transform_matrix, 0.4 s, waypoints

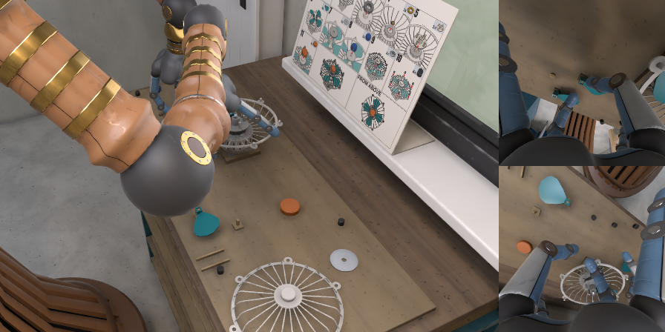R 520 -72 139, -1 3 -100, 24 97 3, 24, tips 0 -22 179, 143 0 160, 0 22 179, -146 0 157. L 531 194 69, -9 6 -99, 94 -31 -11, 30, tips 0 25 179, 146 0 157, 0 -25 179, -146 0 157. Base. Camera 230 -881 819, 33 68 -65, 90 -43 0
right matrix: -0.971 0.240 -0.006 0.520 0.239 0.970 0.031 -0.072 0.013 0.029 -0.999 0.139; gripper: 0.024; thumb: 0.000 -0.022 0.179; index: 0.143 0.000 0.160; middle: 0.000 0.022 0.179; ring: -0.146 0.000 0.157
left matrix: 0.318 0.944 -0.092 0.531 0.948 -0.313 0.061 0.194 0.029 -0.106 -0.994 0.069; gripper: 0.030; thumb: 0.000 0.025 0.179; index: 0.146 0.000 0.157; middle: 0.000 -0.025 0.179; ring: -0.146 0.000 0.157
base: 0.000 0.000 0.000

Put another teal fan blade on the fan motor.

right matrix: -0.578 0.816 -0.007 0.479 0.815 0.578 0.048 -0.121 0.043 0.022 -0.999 0.104; index: 0.147 0.000 0.156; ring: -0.145 0.000 0.158
left thumb: 0.000 0.025 0.178; index: 0.147 0.000 0.157; ring: -0.146 0.000 0.158
